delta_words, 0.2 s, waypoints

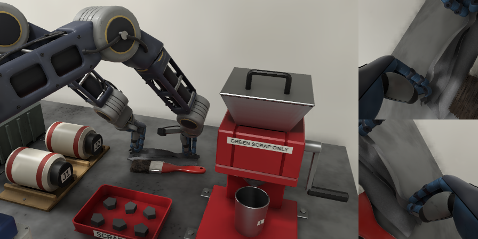R 27 550 871, 0 100 0, -1 0 100, 0, tips 13 35 103, 17 47 105, 3 45 104, -11 42 102. L -124 551 898, 0 100 0, -42 0 -91, 0, tips 13 -30 105, 18 -42 105, 3 -42 105, -11 -38 102. Camera 580, 0 45 89, 100 -1 0

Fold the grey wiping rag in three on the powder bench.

R down 7 near 5 tipaway 0t501506498i500494498m500500500r500500500 L left 1 down 7 near 4 tipaway 0t501487495i499507497m501503498r500499500
